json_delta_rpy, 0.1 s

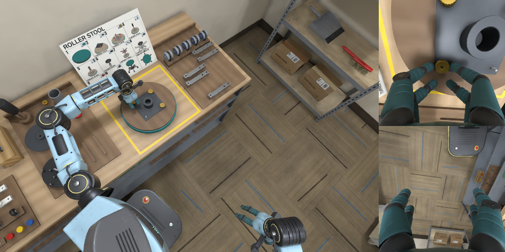R 376 -303 1048, 0 0 -100, 0 100 0, 112, tips 19 -66 131, 19 66 131, -19 66 131, -19 -66 131. L 454 461 848, 0 0 -100, -9 -100 0, 30, tips 18 23 131, 19 -23 131, -19 -16 129, -19 16 129. Base. Camera 220 -29 1861, 32 17 -93, 66 -75 9

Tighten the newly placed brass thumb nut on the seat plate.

{"left": {"position": {"x": 1.5, "y": -3.2, "z": 0.1}, "rotation": {"roll": 0.0, "pitch": 0.0, "yaw": 11.2}, "grip": 0.24, "thumb": {"thumb_x": 0.0, "thumb_y": -2.5, "thumb_z": 0.0}, "index": {"index_x": 0.0, "index_y": 2.7, "index_z": 0.1}, "middle": {"middle_x": 0.0, "middle_y": 2.2, "middle_z": 0.2}, "ring": {"ring_x": 0.0, "ring_y": -2.0, "ring_z": 0.2}}}
